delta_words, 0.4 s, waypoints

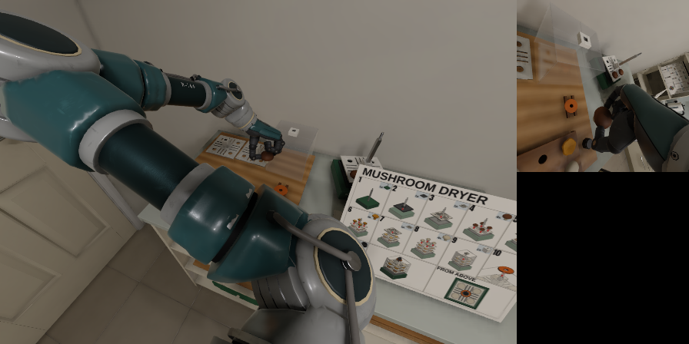R 28 408 467, 8 97 -23, 93 1 37, 22, tips 16 21 107, 17 72 108, 6 44 66, -10 42 58, -22 41 53. Base. Head -68 45. Camera 616, 0 71 71, 100 0 0

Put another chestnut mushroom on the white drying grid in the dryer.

R right 80 up 16 away 4 tipaway 0 close 15t500502499i500495499m500500500r500500499l501500499 B500500500
